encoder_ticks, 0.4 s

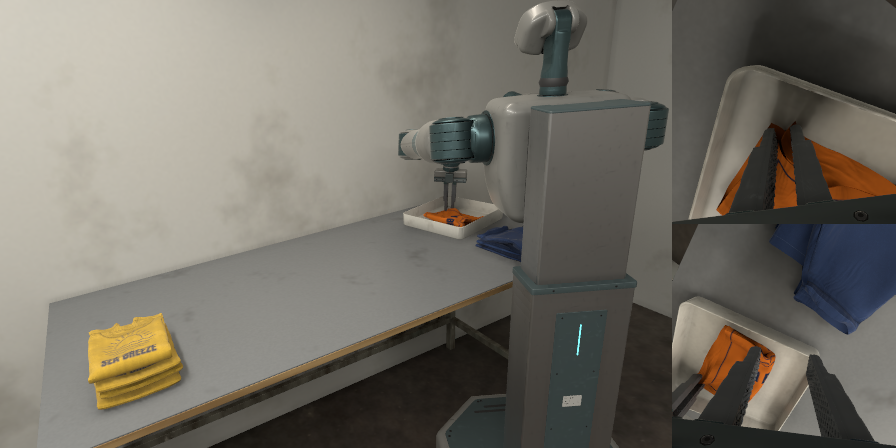R joints 90 22 -83 131 82 -92 51, 451 -10 221, 19 13 -97, -83 54 -9, 50. L joints 79 8 -95 50 84 -79 -157, 760 75 19, 1 3 -100, -35 -94 -3, 15. Torso joints 722. Base. Camera -1105 536 665, 94 1 -34, -2 -100 -8
3067,2296,1109,3543,2977,997,2633,50,2950,2139,962,2616,3008,1154,258,15,722,0,0,2048

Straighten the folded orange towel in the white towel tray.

3068,2296,1109,3543,2977,997,2634,50,2958,2145,966,2629,3009,1145,264,15,722,0,0,2048
